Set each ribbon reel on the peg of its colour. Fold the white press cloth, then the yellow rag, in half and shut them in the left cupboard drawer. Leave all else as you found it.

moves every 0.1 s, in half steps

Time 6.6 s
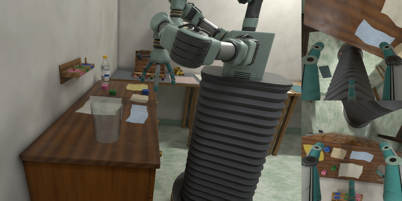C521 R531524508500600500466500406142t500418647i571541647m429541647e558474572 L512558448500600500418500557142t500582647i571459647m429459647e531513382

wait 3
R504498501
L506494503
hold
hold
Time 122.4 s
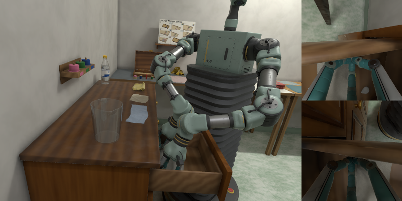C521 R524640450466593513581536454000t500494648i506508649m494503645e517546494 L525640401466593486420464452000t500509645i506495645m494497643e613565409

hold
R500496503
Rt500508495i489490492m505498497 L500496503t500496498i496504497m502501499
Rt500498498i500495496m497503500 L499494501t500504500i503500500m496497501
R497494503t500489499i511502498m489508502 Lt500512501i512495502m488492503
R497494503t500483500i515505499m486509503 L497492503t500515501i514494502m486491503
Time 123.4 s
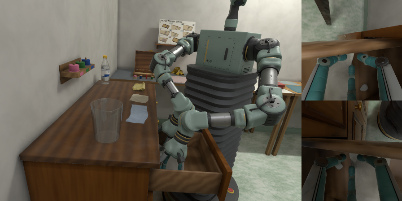C521 R525635450466593513581536454032t500476647i521512646m479512647e516543494 L526636401466593486420464452031t500524646i520489647m480488647e614562407

R544406504500498500500 L541406507
R549386507501494499500 L549392516
R535372516504480493500 L538384535500504494500
R503362531511458486500 L513384564501508490500
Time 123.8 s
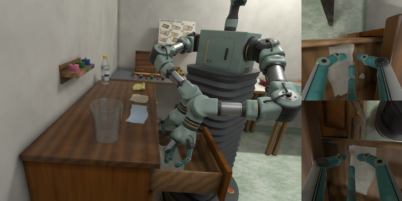C521 R532619450466593512583536457032t500476647i521512646m479512647e514530492 L533620402466593486420463452032t500524646i521488647m479488647e622554400

R465366552516440479500 L484394589503512483500
R432380573518426476500 L464406609503514480500
R411402589517422475500 L457422616503516480500
R398424602517418475500 L459436617503516480500
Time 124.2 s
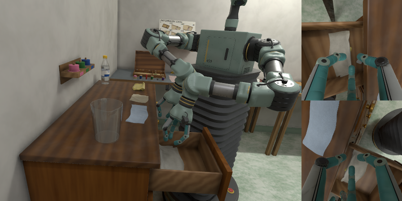C521 R524600459473596509596528492032t500476647i521512646m479512647e501513504 L529604417473596489414471457032t500524646i521488647m479488647e611544400

R395444607514418475500 L462448617503516480500
R392460610513416476500 L462454617504516482500
R399474603510416476500e436458646 L460456619504516482500
R411482592507416479500e452468633 L460458616504516482500
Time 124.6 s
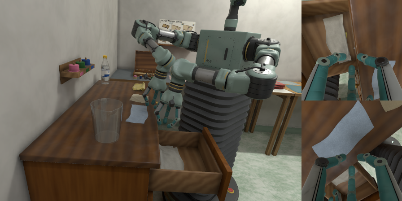C521 R507592476483598506592514538032t500476647i521512646m479512647e487503528 L523597436483598493408481465032t500524646i521488647m479488647e595538406

R432488571506422480500 L463460605504514484500
R455490548503436486500 L472466585504512487500
R475492528501456490500 L483474557503508492500
R490492513501476496500 L493482530
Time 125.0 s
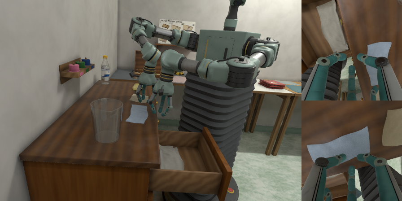C521 R498591486491600503572505570032t500476647i521512646m479512647e483500543 L518592451490599496405489471032t500524646i521488647m479488647e582533414

R499496504
hold
hold
hold
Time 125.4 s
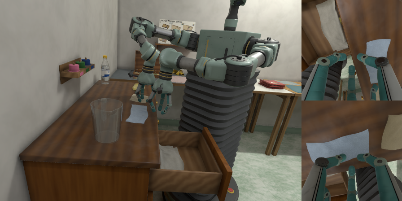C521 R497591486491600503568504573032t500476647i521512646m479512647e482500544 L517591452491600496405490472032t500524646i521488647m479488647e581532415

B500500499
B499498493
B498496482
B497492469
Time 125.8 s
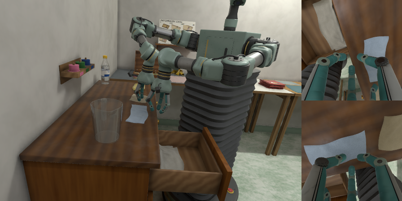C521 R496591490491600504571504571032t500476647i521512646m479512647e483500547 L515591456491600497404490475032t500524646i521488647m479488647e578532416

B496490456
B494486444
B493485434
B492482426
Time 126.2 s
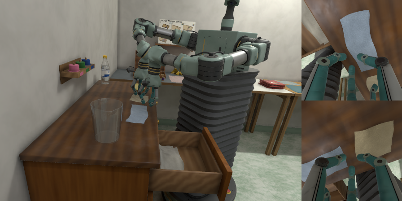C521 R490591515492600505581504558032t500476647i521512646m479512647e485500571 L503591478490600498401490490032t500524646i521488647m479488647e561532428

B492482420
B491481417
B491481416
B491480418
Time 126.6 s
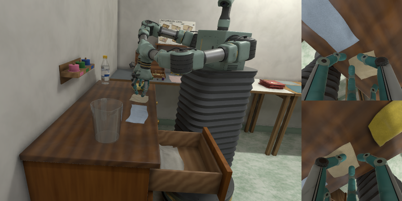C521 R488591552493600507592504539032t500476647i521512646m479512647e495500606 L492591513490600500401490513032t500524646i521488647m479488647e538532450

L503496500500500500500 B491482422
B492483428
B493485437
B495487447
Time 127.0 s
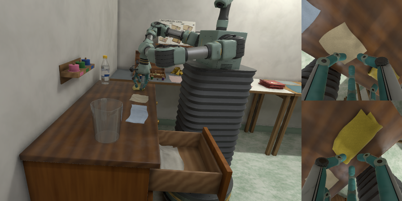C521 R493591583494600508598504520032t500476647i521512646m479512647e511500636 L490591544491600502406491532032t500524646i521488647m479488647e521532474

B496491460
B497494472
B498497487
hold
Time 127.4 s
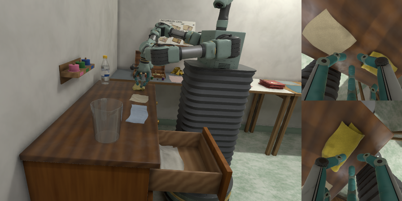C521 R496591593495600508599504514032t500476647i521512646m479512647e520500647 L490591554491600502408491538032t500524646i521488647m479488647e516532485

hold
hold
L503498500
hold
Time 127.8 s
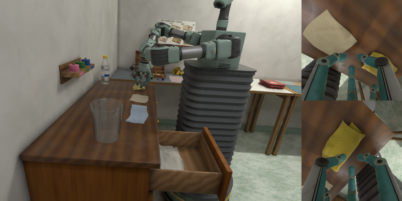C521 R496591592495600508599504514032t500476647i521512646m479512647e520500647 L490591554491600503408491538032t500524646i521488647m479488647e516532485

hold
hold
hold
R500504520499486499500t500499500i501500500m499501500 L508504517500502497500t500501500i501500500m499499500
R497514542496470496500 L516514541497504494500
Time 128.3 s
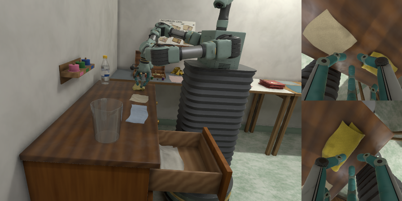C521 R496591593495600508599504515032t500476647i521512646m479512647e520500647 L490591554491600503408491538032t500524646i521488647m479488647e516532485

R494526576492448492500 L528526574496508490500
R491536596490434490500 L534536593496510487500
R493542592490438490500 L532540589497510489500
R496544572492450494500 L525544568499508490500
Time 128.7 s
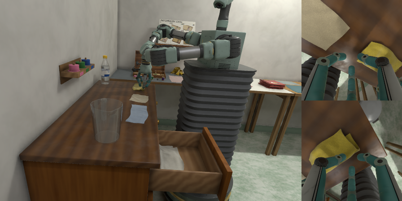C521 R494596606498600502590500544034t500475647i521512646m478513647e526503658 L495596567497600501409497542034t500525646i522488647m479487647e516535499

R499544541496470496500e516548533 L516544538
R500542517 L508544514500504497500
R501530504 L506532503
hold
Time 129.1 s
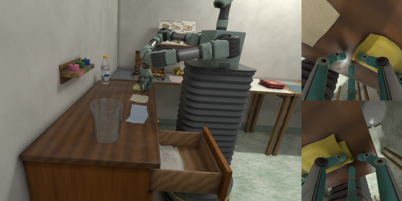C521 R494603611500600500583500555034t500475647i521512646m478513647e528509662 L496603572500600500410500545034t500525646i522488647m479487647e517539504

R503504500
hold
hold
R501502499t500503501i497498501m504497500 L500500500t500497501i496502500m504502500
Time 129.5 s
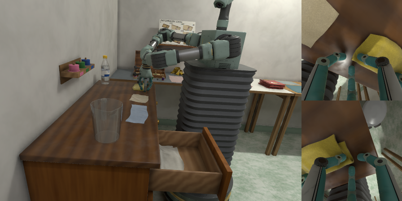C521 R494604611500600500583500556033t500476646i521512646m479513647e528510663 L496604572499600500411499545033t500524646i521488647m479487647e517540505

R500502497t500504501i496498501m505497500 L499500501t500496501i495502500m504503500
R499502496t500504500i495498500m505497500 L496500501t500496500i495502500m504503500
R499502496t500505500i494497500m505497500 Lt500495500i495503500m504503500
R499502496t500505500i494497500m505497500 L497502503t500495500i495503500m505503500
